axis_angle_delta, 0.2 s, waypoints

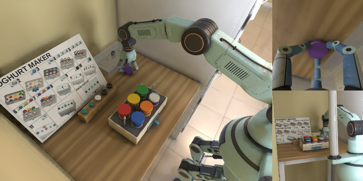R 660 -24 841, 0 0 -100, 100 0 0, 50, tips 0 -32 146, 29 17 146, -29 17 146. Base. Camera 221 545 1527, 34 -53 -78, -81 -59 4

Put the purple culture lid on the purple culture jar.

position: -0.8 0.4 3.9; rotation: 0.01 -0.05 -1.00 1.2; gripper: 3.6; thumb: 0.0 0.9 -0.2; index: -1.2 -0.8 -0.4; middle: 1.3 -0.8 -0.4
base: 0.0 0.0 0.0
